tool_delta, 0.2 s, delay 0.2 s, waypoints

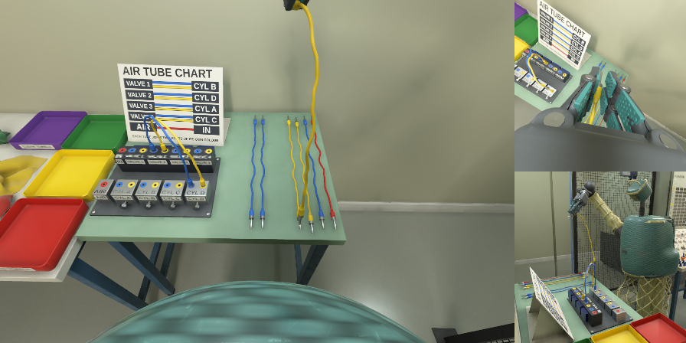R 63 98 486, -20 73 65, 95 0 30, 12. Camera 1455, 0 76 65, 100 0 0

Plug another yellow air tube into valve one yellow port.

R501493479502498498488
